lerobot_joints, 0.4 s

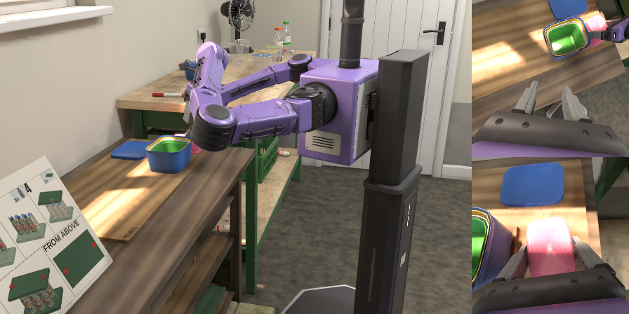R joints 92 15 70 68 -89 -47 -135, 687 0 795, 51 29 -81, 50 -87 0, 83. L joints 87 77 116 133 54 108 9, 437 248 985, 41 -9 -91, -21 -98 0, 48. Torso joints 643. Base. Camera -513 1414 1411, 53 -77 -35, -83 -56 -1
{"right_j1.pos": 91.7, "right_j2.pos": 15.1, "right_j3.pos": 70.4, "right_j4.pos": 68.2, "right_j5.pos": -88.5, "right_j6.pos": -46.9, "right_j7.pos": -134.9, "right_grip.pos": 89, "left_j1.pos": 87.2, "left_j2.pos": 77.1, "left_j3.pos": 116.1, "left_j4.pos": 133.2, "left_j5.pos": 53.7, "left_j6.pos": 108.4, "left_j7.pos": 8.8, "left_grip.pos": 51, "t1.pos": 643.4, "forward.pos": 0.0, "left.pos": 0.0, "turn_left.pos": 0.0}

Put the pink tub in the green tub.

{"right_j1.pos": 93.9, "right_j2.pos": 15.6, "right_j3.pos": 71.1, "right_j4.pos": 69.1, "right_j5.pos": -85.5, "right_j6.pos": -49.3, "right_j7.pos": -135.0, "right_grip.pos": 84, "left_j1.pos": 86.5, "left_j2.pos": 77.3, "left_j3.pos": 116.8, "left_j4.pos": 132.4, "left_j5.pos": 56.6, "left_j6.pos": 105.3, "left_j7.pos": 7.2, "left_grip.pos": 51, "t1.pos": 643.5, "forward.pos": 0.1, "left.pos": 0.0, "turn_left.pos": 0.0}
